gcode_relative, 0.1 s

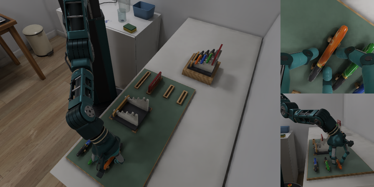R 678 -31 874, 0 0 -100, -77 -64 0, 37, tips 0 -27 153, 23 13 152, -23 13 152. Base. Camera 922 6 1526, -60 20 -77, 32 95 0

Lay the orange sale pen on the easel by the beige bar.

G91 G1 X0.0 Y0.0 Z0.0 A0.0 B0.0 C0.0 S37.3
